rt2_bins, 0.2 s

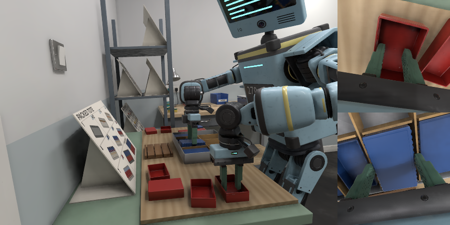R 437 54 72, 4 6 -100, -4 100 6, 69. L 395 392 33, 0 0 -100, 100 -1 0, 30. Base. Camera 610 909 344, -8 -98 -16, -99 9 -5

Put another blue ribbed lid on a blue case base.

0 129 129 128 127 129 128 112 128 128 128 128 128 128 185 128 128 128
